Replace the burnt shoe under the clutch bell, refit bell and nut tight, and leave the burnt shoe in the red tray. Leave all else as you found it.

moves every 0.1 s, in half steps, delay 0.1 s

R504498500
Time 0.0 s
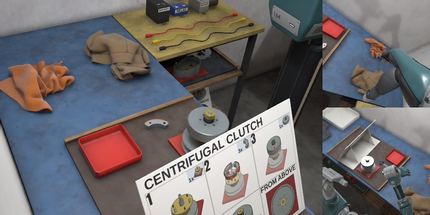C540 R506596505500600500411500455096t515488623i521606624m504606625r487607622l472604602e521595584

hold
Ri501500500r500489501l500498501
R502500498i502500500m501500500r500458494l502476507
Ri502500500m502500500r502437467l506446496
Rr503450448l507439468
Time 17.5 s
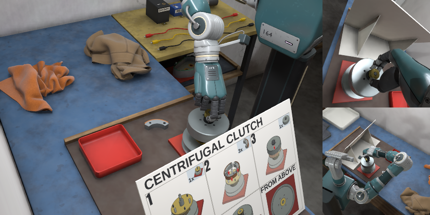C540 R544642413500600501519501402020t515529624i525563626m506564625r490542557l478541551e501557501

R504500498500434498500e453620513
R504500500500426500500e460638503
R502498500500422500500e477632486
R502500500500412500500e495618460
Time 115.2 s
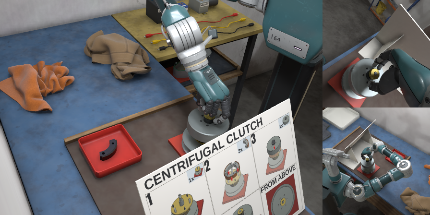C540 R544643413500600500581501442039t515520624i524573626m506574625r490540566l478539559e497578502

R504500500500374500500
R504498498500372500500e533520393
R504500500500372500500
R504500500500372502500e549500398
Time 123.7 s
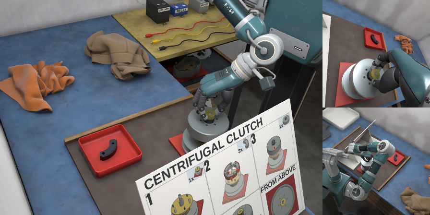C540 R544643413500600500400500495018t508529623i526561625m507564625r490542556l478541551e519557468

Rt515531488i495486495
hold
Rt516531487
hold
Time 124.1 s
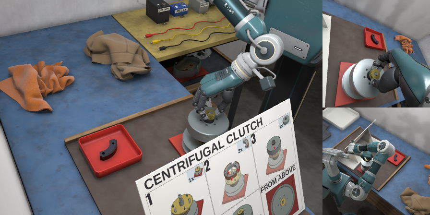C540 R544643413500600500400500494019t510529623i525562625m505564625r489543556l478541551e519557468

hold
hold
Rt508520494i498490497m500489496
Rt501503499i500498499m500498499
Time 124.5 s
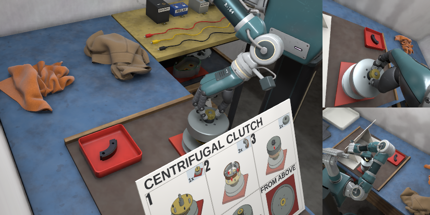C540 R544643413500600500400500494019t513529624i524562625m505564625r489543556l478541551e519557468

R500498502t499499500i500501500m500501500
R502496502t500499500i500502500m500501500
R502488502t501499500i499502500m500502500
R504474502t501499500i499502500m500503500
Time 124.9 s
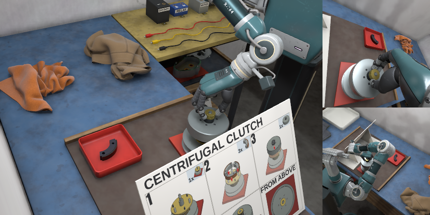C540 R544643413500600500400500495023t512526624i525563625m505565626r489543556l478541551e519557468

R502450502t501494500i499508500m500507500r500499502l500499502
R500430502t502489500i499514500m501512500r500499503l500499503e506462528
R500418502t502487500i500515500m501513500r500498507l501497504
R504420500l501499505
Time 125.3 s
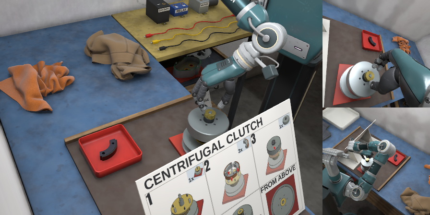C540 R543634414500600500400500495037t513521624i524572626m505573626r490542557l478541552e519552472

R506440500r500500503
R504462500r500500502l501500503
R502482500r500500502l500500502
hold
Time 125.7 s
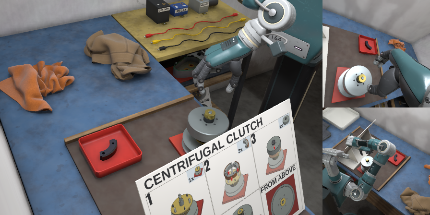C540 R544621414500600500400500495055t514512624i524582625m506582626r490541563l479539557e521547477

R504500500r500500502l500500502
hold
hold
hold
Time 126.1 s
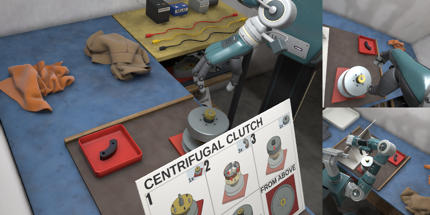C540 R544620414500600500400500495056t514511624i524582625m506582626r490540565l478539560e521546477

hold
hold
hold
hold
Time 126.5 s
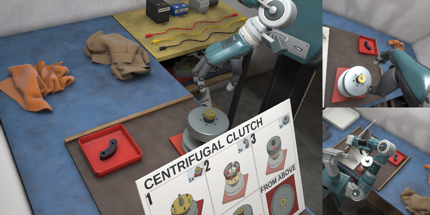C540 R544620414500600500400500495056t514511624i524582625m506582626r490540566l478539560e521546477

done
